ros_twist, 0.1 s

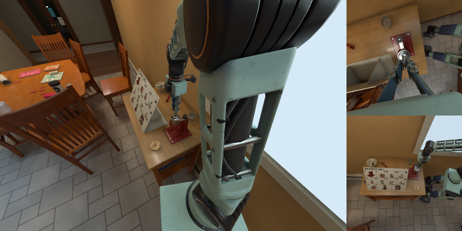R 447 52 256, 0 0 -100, -94 -35 0, 14. Base. Head -8 48. Camera -2 125 699, 66 -9 -74, -13 -99 0

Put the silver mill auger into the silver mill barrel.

twist: {linear: {x: 0.003, y: -0.001, z: -0.026}, angular: {x: 0.00, y: 0.00, z: 0.00}}
gripper: {position: 0.007}
cmd_vel: {linear: {x: 0.000, y: 0.000}, angular: {z: 0.00}}
head: {pan: 0.00, tilt: 0.00}
